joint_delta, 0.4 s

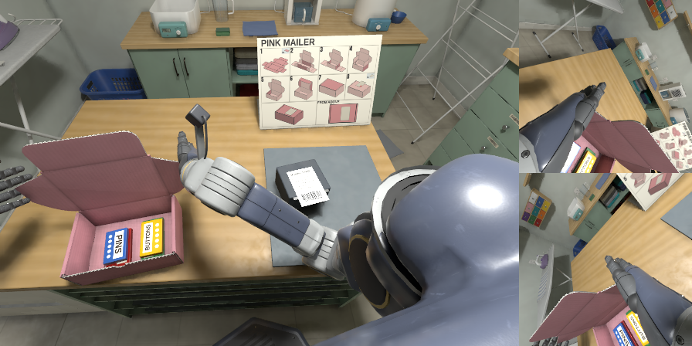R joints 21 23 -55 126 -5 -84 134, 493 -27 1088, 63 74 -24, 56 -64 -52, 29, tips 55 104 75, 27 144 97, 4 153 102, -18 143 101, -40 123 84. L joints 50 46 -41 87 76 -77 67, 575 188 1090, 8 -97 -23, -83 -20 52, 30, tips 56 -104 74, 27 -144 97, 5 -154 102, -18 -146 96, -40 -123 85. Torso joints 616. Base. Head -32 52. Camera 97 -39 1470, 52 -33 -79, -53 -85 0

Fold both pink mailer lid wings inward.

R456553502480482444573499t500500500i500500500m500500500r500503496l501499501 L504497477541456528579501t500500500i500500499m500500500r500501500l500500500 B500500500 E500500
